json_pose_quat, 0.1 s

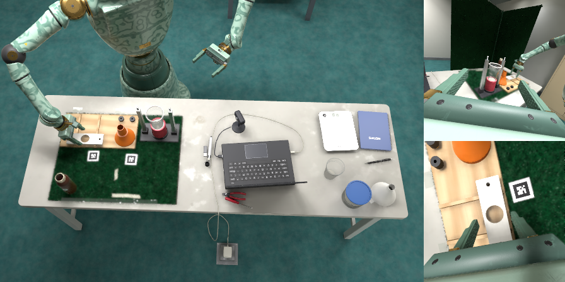R 376 -455 53, 18 33 -93, 88 -47 0, 70. L 409 196 255, 37 -93 2, -93 -37 1, 110. Base. Camera 1413 -251 1801, -38 18 -91, 44 90 0
{"right": {"position": [0.376, -0.455, 0.053], "rotation": [0.096, -0.841, -0.507, -0.162], "gripper": 0.070}, "left": {"position": [0.409, 0.196, 0.255], "rotation": [0.402, 0.580, -0.390, 0.591], "gripper": 0.110}, "base": [0.000, 0.000, 0.000]}

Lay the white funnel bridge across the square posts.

{"right": {"position": [0.380, -0.449, 0.031], "rotation": [0.094, -0.842, -0.506, -0.162]}}
